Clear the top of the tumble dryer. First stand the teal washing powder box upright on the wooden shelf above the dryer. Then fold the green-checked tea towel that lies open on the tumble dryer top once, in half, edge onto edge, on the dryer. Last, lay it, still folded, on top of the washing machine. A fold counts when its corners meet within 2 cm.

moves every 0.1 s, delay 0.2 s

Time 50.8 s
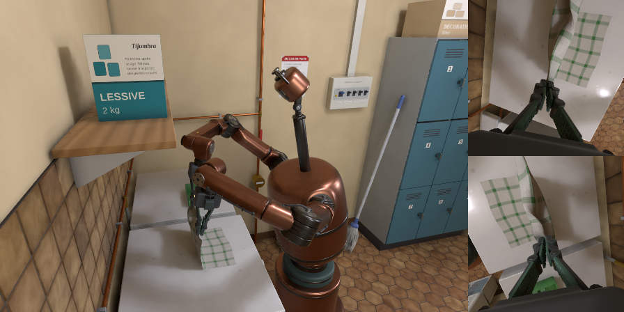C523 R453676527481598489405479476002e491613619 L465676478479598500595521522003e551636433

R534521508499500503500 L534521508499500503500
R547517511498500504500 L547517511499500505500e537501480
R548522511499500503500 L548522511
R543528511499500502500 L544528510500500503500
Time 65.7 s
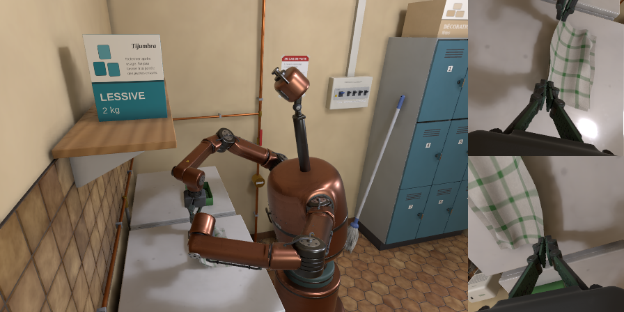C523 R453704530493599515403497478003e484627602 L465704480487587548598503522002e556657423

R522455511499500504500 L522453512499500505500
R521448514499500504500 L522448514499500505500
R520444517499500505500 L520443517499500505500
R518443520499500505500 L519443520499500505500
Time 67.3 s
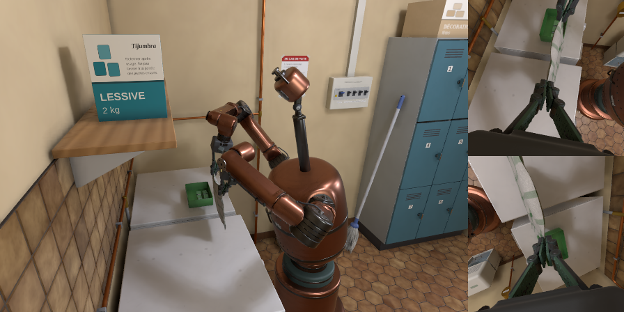C523 R475656574472596509406475477003e507601651 L486655524468584543594524522002e558634431

R502494576500500503500e522529566 L503494575
R500497576500500503500e519537563 L501497575500500504500
R497499576 L497499575
R494500576500501502500 L495500575500500503500
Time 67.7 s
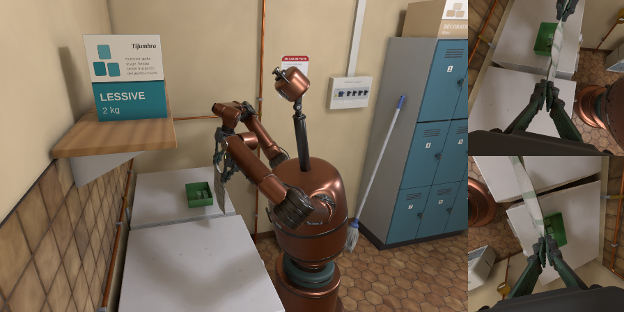C523 R476653597468595508407471477003e515607672 L488653547465583542593529522002e546626442

R493500576 L495499576500500503500
R493500576501501502500 L493499575500500503500
R492501575501501502500 L493500575e475479565
R491501575501500502500 L491500574500500503500e481479566
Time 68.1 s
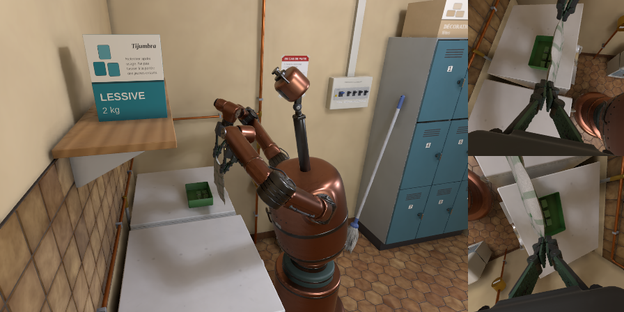C523 R474652620466594507408468478003e521620691 L486653570462583541593531522002e534618458

R491500575501500502500 L491500575e490475568
R491500575500500502500 L491500575500500503500e496474570
R491500576500501502500 L490500575500500503500e499477571
R491500575500501502500 L491500574500500503500e499484572
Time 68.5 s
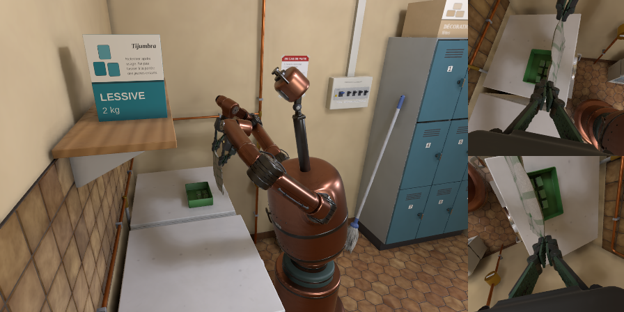C523 R471653643464593507408466478003e529633703 L483653593461582541592533522002e527612479

R491500575501501503500e528531519 L491500574501500503500e499491572
R491501574e527527515 L491500573501500503500e499497572
R492501572501500502500e526523513 L492500570501500503500e499503569
R493501569e524518510 L493501565
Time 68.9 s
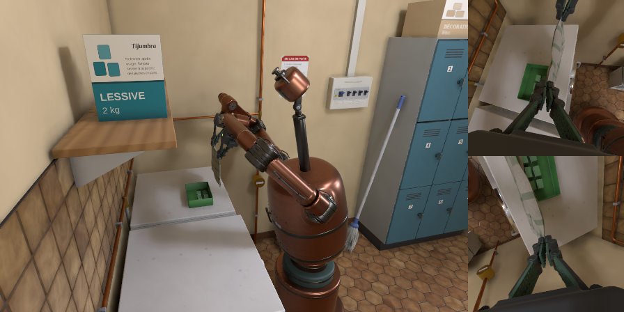C523 R468653666462592506409464478003e537645711 L480653616459582540591535521002e526606502

R495504562e522515508 L494504560
R495508557501500500500 L495508555501500500500
R496513553502501499500 L495513552
R497517551 L496517550
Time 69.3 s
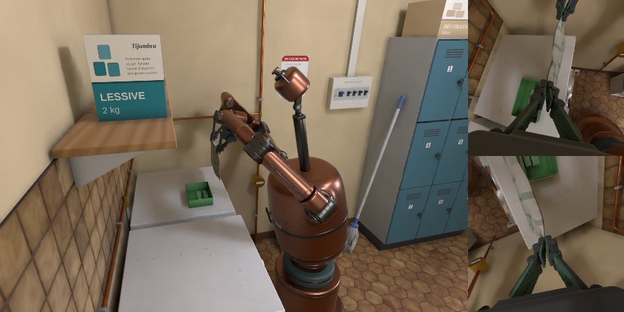C523 R465654687461592506410463478003e545651715 L477654637458581540591536521002e525607523

R497523546502501499500 L497524546502500499500
R497529539501500498500 L497529538
R494532525501500497500 L494532524502501498500
R490533512501500496500 L489533511502500497500
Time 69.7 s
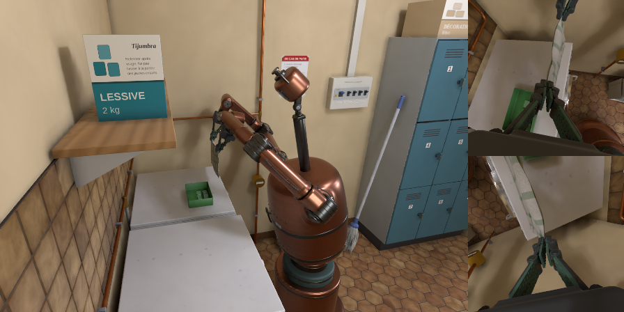C523 R464660702463593507409465478003e550655716 L476660652459582541591535522002e525613540

R485533502502500496500 L484532501502500496500
R481532496502500496500 L481532496502500495500
R479531495501500497500 L478531495
R476531494501500497500 L476532494501500497500
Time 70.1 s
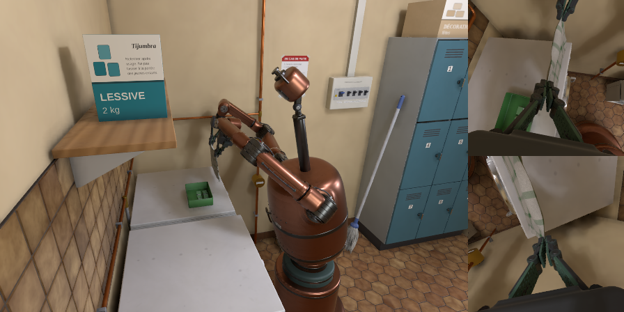C523 R460670707467594508408469478003e553656717 L472670656462583542592531522002e522620545

R473532493500500499500 L473533493500500499500
R470534492 L470535492500500500500
R467535492500500502500 L467535492500500502500
R465534492500500503500 L465534492
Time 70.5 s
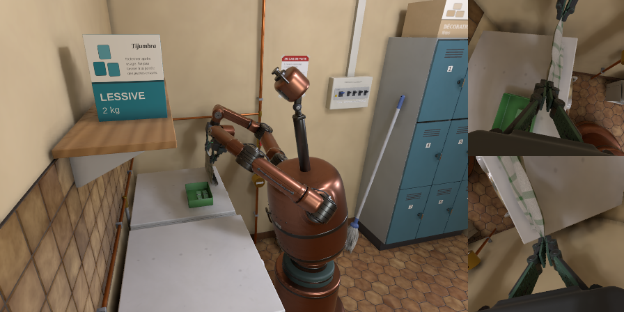C523 R452680705470595509407472478003e550654716 L465680655465583543593528522002e517627544

R465533492 L464534491500500503500
R465532491499500503500 L465532491
R468530492499500503500 L468530492499500503500
R470527493499500504500 L471526493499500503500
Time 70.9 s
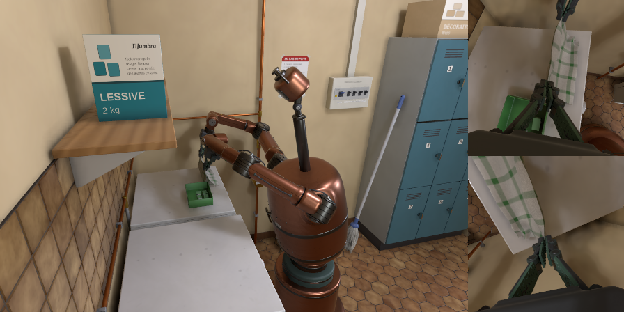C523 R442691702468594509407471478003e545651715 L454691652463583543593530522002e513635544

R473523493499500504500 L473524493499500504500
R474522493499500504500 L475523493499500504500
R474521493499500504500 L474523493
R474522494499500504500 L474522493499500504500
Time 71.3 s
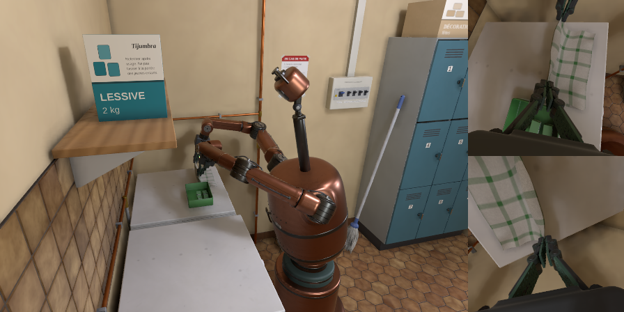C523 R432699700466594508408468478003e540649713 L445699650461582542592533522002e510642544

R474522494499500504500 L474522493
R475521494499500504500 L475521494500500504500
R477520494500500504500 L476520494500500504500
R479517494500500504500 L478517494
